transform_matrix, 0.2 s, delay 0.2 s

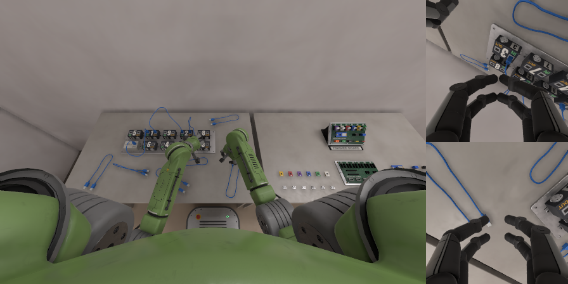R 428 -97 86, 10 2 -99, 70 71 9, 26, tips 18 -21 146, 18 21 146, -18 21 147, -18 -21 146. L 489 88 178, 67 -17 -72, -23 88 -42, 1, tips 18 11 142, 18 -7 141, -18 -6 141, -18 7 141. Base. Head 0 60. Camera 98 0 845, 50 0 -87, 0 -100 0
right matrix: -0.712 0.695 0.100 0.428 0.700 0.713 0.023 -0.097 -0.056 0.087 -0.995 0.086; gripper: 0.026; thumb: 0.018 -0.021 0.146; index: 0.018 0.021 0.146; middle: -0.018 0.021 0.147; ring: -0.018 -0.021 0.146
left matrix: -0.703 -0.227 0.674 0.489 -0.446 0.879 -0.170 0.088 -0.553 -0.420 -0.719 0.178; gripper: 0.001; thumb: 0.018 0.011 0.142; index: 0.018 -0.007 0.141; middle: -0.018 -0.006 0.141; ring: -0.018 0.007 0.141
base: 0.000 0.000 0.000
head: -0.001 1.052

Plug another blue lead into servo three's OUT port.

right matrix: -0.937 0.347 0.027 0.439 0.347 0.938 0.002 -0.126 -0.025 0.011 -1.000 0.069; gripper: 0.027
left matrix: -0.455 -0.407 0.792 0.449 -0.778 0.615 -0.131 0.067 -0.434 -0.675 -0.597 0.158; gripper: 0.027; thumb: 0.018 0.021 0.146; index: 0.018 -0.022 0.147; middle: -0.018 -0.022 0.147; ring: -0.018 0.021 0.147
head: -0.003 1.053
